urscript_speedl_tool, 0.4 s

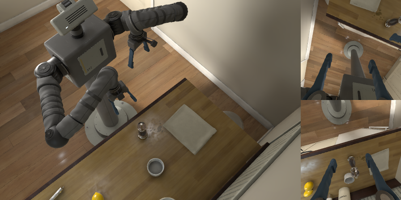R -144 1114 561, 21 98 -6, 80 -14 59, 100. L -73 1019 800, 0 100 0, -61 0 -79, 124. Camera 1315, -1 88 47, 100 1 0

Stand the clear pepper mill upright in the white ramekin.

speedl(in_tool([-0.063, -0.010, 0.018, 0.00, -0.47, -0.35]), a=5) # right
rq_move(50) # right
speedl(in_tool([0.000, 0.000, 0.000, 0.00, 0.00, 0.00]), a=5) # left
rq_move(0) # left
